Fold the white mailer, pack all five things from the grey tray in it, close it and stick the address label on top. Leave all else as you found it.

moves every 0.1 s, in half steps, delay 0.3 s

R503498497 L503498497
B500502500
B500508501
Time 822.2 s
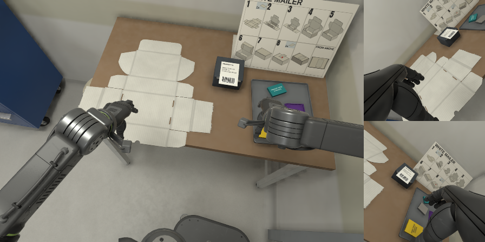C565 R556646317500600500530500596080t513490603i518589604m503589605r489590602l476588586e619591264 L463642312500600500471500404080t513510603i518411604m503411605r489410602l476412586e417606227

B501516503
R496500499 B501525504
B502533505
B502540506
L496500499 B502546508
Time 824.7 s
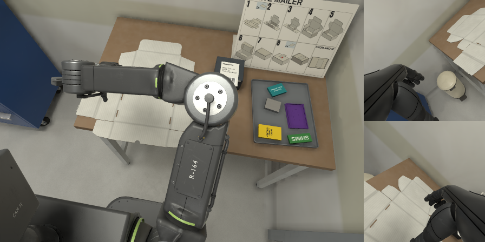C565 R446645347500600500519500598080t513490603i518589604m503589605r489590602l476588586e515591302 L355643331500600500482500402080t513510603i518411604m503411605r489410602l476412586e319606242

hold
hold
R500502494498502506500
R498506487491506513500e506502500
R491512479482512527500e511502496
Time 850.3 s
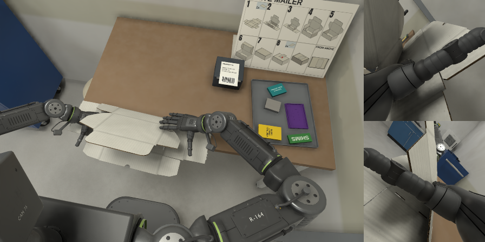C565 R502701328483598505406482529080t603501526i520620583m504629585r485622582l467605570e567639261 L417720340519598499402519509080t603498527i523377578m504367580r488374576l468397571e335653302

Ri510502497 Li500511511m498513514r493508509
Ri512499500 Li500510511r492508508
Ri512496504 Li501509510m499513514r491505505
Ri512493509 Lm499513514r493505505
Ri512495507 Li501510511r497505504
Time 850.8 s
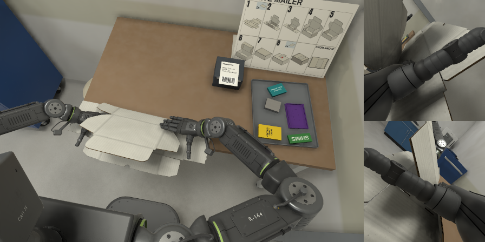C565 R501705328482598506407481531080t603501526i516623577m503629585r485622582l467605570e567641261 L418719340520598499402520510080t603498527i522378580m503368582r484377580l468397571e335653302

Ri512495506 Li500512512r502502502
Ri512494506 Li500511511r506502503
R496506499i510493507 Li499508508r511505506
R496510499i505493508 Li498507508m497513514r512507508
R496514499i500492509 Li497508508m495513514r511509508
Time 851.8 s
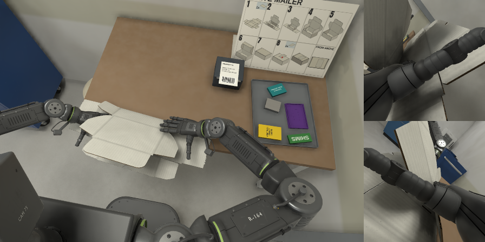C565 R501706328481598506407480531080t603501526i522622579m504629585r485622582l467605570e566641261 L418719340520598499402520509080t603498527i523379580m504368582r490378581l468397571e335653302

R499514502i507490511 Li498511511m495505506r491513511
R497514503i511487513 Li501511511m498501501r492512510
R497514503i511487513 Li503510510m502497496r493511510
R499516502i511487512 Li505511510m505496493r496510510
R497516500i511489511 Li506511511m506495493r498510510
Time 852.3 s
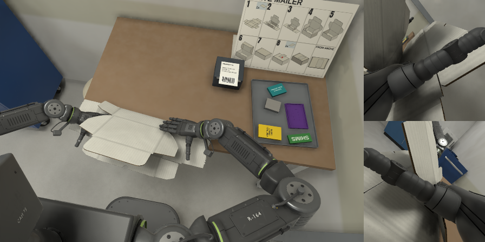C565 R501708328481598507407480531080t603501526i519623577m504629585r485622582l467605570e566642262 L418719340520598500403520511080t603498527i520379581m500369583r483379582l468397571e335653301

R498516499i511490510 Li506512511m506496492r500511511
R497516497i509491509 Lm501500501r500509509
R497516497i507490510 Li503512512m498506509r499508508
R495516496i505490511 Li500513513m496507510
R496516499i503490511 Li497512513m497505507r496509509
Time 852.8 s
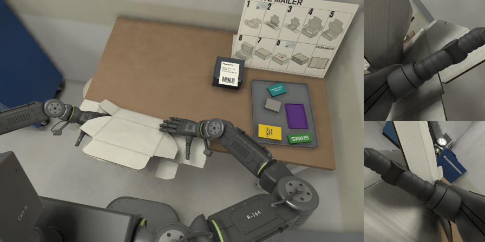C565 R501709328480598506408479532080t603501526i525624576m504629585r485622582l467605570e566643262 L417719340520598500402520509080t603499527i525378580m508364575r486377580l468397571e335653302

R496516499i501490512 Li495512512m496508510r495511510
R496516499i501489513 Li494509510m495511512r495512511
R496516499i500488513 Li495506506m495510511r495513512
R494516500i502488513 Li496504504r497511511
R496518502m500500501 Li499499498m498510511r499509510
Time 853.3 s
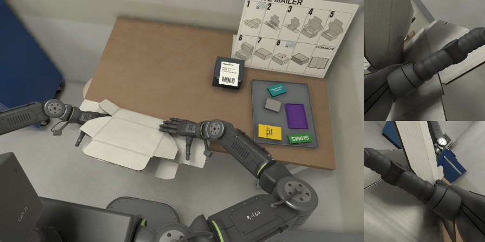C565 R501710328480598507408479532080t603501526i523626574m504629585r485622582l467605570e566644262 L417719340520598499402520509080t603499527i522379581m503368582r484378581l468397571e335653302

R496518502i505489513m500498504 Li501495493m501511511r501509510
R496518502i506490512m501497505 Li503496494m502511512r503510510
R497518500i508490512 Li505496493m503511512r504504505
R496518499i508490512 Li503499498m503513514r503501501
R496518499i508490512m502502497 Li500501501m502513514r502500500
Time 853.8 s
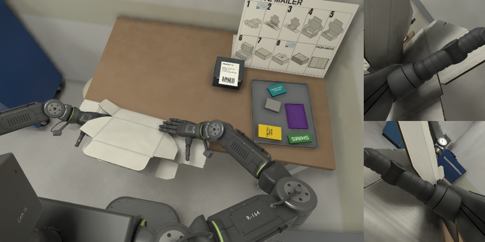C565 R500710328479598507408478532080t603501526i522627572m503630585r485622582l467605570e566644262 L417719340520598500402520510080t603499527i522376577m503368582r485377581l468397571e335653301

Rm502505493 Li498501502m500513515r499498497
R494518498i506490513m502505493 Li497500500m498513515r497496494
Ri505489514m502505493 Li496499498m496513514r495496493
R494516498i504489514m500503495 Li496499499m495512514r495498495
R495516496i504489514m499498502 Li496498498m494510513r499503504
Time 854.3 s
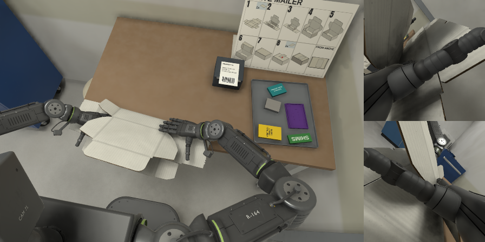C565 R500711328479597507408478532080t603501526i524628570m505632582r485622582l467605570e565645262 L417720340519598499402519509080t603499527i524376576m505366579r486374576l468397571e335653302

R496518499m498495507 Li498498497m494509511r502504505
R496518499 Li501501500r503502503
Ri506489514m499492510 Li503505506m495511513r504500501
R497518497m500489512 Li502505507m496513515r506499499
R497518497i507490514m501488513 Li503507510r507499498
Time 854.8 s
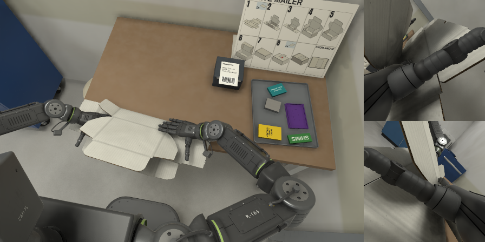C565 R500712328479597507408478532080t603501526i523629567m503633581r485622582l467605570e565645263 L417720340519598500402519509080t603499527i520374574m503365578r483374577l468396571e335653302

R497520497i507492512m502487514 Li505507509r506500499
Ri508493510m504486513 Li505512513r501500500
R497520497i508493511m505486514 Li506510511m497513515r496499498
R497522497i507492512m506486514 Li507506507r491498496
Ri506491513m506486513 Li507502502m496513514r495501501
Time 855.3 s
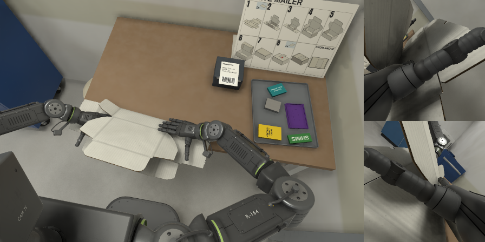C565 R500712329478597508408477532080t603501526i524629567m502631583r485622582l467605570e565646262 L417720340519598499402519509080t603499527i522377578m504367580r490374577l468396571e335653302

Ri505490515m506486514 Li506499498m495513514r499501502
R497520495i503490515 Li504498497m494513514r502501501
Ri502490515 Li501498496m494513514r503500499
R497522495i501490515m505486514 Li496498497m494513515r505502502
Ri501490515 Li492499498m494513515r505508509
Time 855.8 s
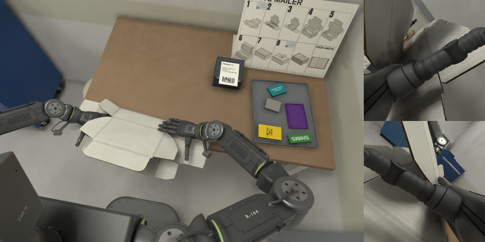C565 R500713329478597508408476532080t603501526i525630567m504632582r485622582l467605570e565646262 L417720340519598499402519509080t603499527i527376576m504366579r483374577l468396571e335653302

Ri501490515m505486514 Li490499498m495513515r504510512
Li491499499m496513515r502509511
Li497499498m497513515r501508510
Li504502503m498513515r500509511
Li506505507m499513515r499511512
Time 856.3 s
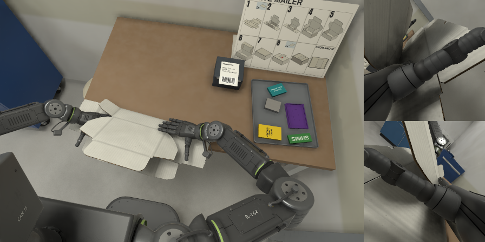C565 R500713329477597508408476532080t603501526i523630567m503632582r485622582l467605570e565646262 L417720340519598500402519509080t603499527i517375575m503366579r486375578l468396571e335653302

Lr498513513
Li505506508m499513515r497510511
Li507509510m499512514r497511511
Li508510511m500511513r497512512
Li509508508m500509511r496510510
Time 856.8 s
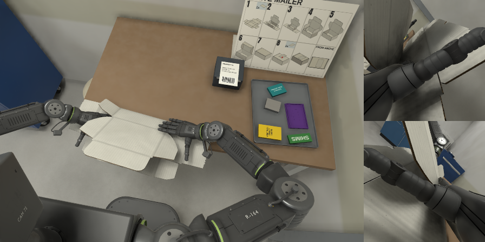C565 R500713329478597508408476532080t603501526i523630567m503632582r485622582l467605570e565646262 L417719340519598500402519509080t603499527i521377578m503367581r485376580l468396571e335653302

Li508506506m499506507
Li506502502m498504505r496509508
Li503501500m498501501r495508508
Li499499499m498499498
Li494497496m498498497r496511510
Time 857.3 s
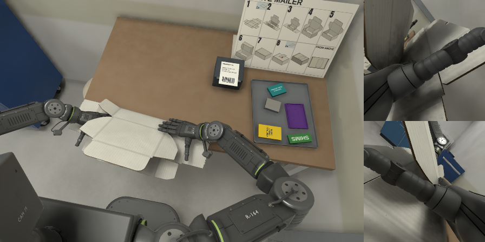C565 R500713329478597508408476532080t603501526i523630567m503632582r485622582l467605570e565646262 L417719340520598500402520509080t603499527i527378579m504368582r485377581l468396571e335653302

Li492496494m498497496
Li491497495m499498497r498513513
Li494500499m501501501r499512513
Li502504506m503505508r499511513l499500500
Li505506509m504510513r500512513l498501501
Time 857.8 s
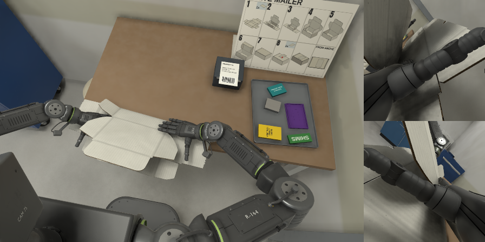C565 R500713329478597508408476532080t603501526i523630567m503632582r485622582l467605570e565646262 L417720340518598500402518510080t603499527i519373572m502364576r484375576l468396571e335653302

Li507507510m504512515l497502501
Li509511513m503512515r499513513l500501500
Li511510511m502513515r498513513l501499499
Li511508508m501513515l502498499
Li510505505m499511513r496511511l501499500
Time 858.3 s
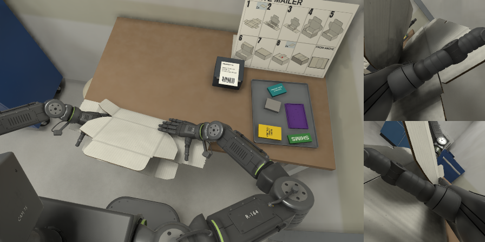C565 R500713329478597508408476532080t603501526i523630567m503632582r485622582l467605570e565646262 L417719340519598500402519509080t603499527i521377578m505367580r486376579l466398572e335653302

Li505502502m497510511r495510510
Li499500500m496507508r494509509
Li492498498m496504505r494509510l500500499
Li488496495m497501502
Li488496493m498500500r497512512
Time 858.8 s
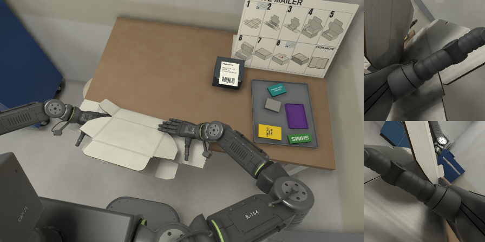C565 R500713329478597508408476532080t603501526i523630567m503632582r485622582l467605570e565646262 L418719340519598500402519509080t603499527i529378579m503368582r485377580l467396571e335653302

Li489497493m501499499r499507508l500498497
Li501500500m503500500r500505506
Li507502504m504502503r502505506l498496495
Li511503505m505505507r502506507l497497495
Li512504505m504509512r502508510l496497495
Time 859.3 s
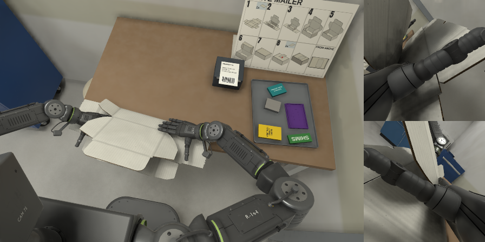C565 R499713329478597508408476532080t603501526i523630567m503632582r485622582l467605570e565646262 L417720340518598500402518509080t603499527i514374574m502364577r484374577l468397572e335653302

Li512505506m502512515r500512513l499499498
Li511507508m500512515r498513514l501500500
Li506509510m497513515r496513514l502500501
Li498507508m496513514r495513513
Li491505506m495513514r495514513l501500500
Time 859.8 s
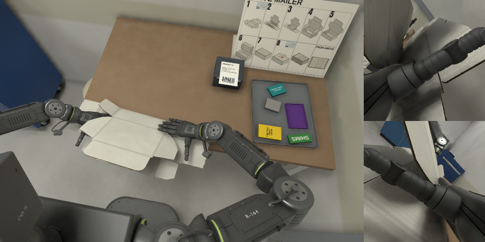C565 R499713329478597508408476532080t603501526i523630567m503632582r485622582l467605570e565646262 L417720340518598500402518508080t603499527i529376577m506366579r487376578l466395570e335653302

Li487505506m495513514r495514513l501501501
Li487509509m496514514r497514513l501501502
Li487511510m498513514r499514513
Li492512511m501513514r502513512
Li498512511m504514514r505513512
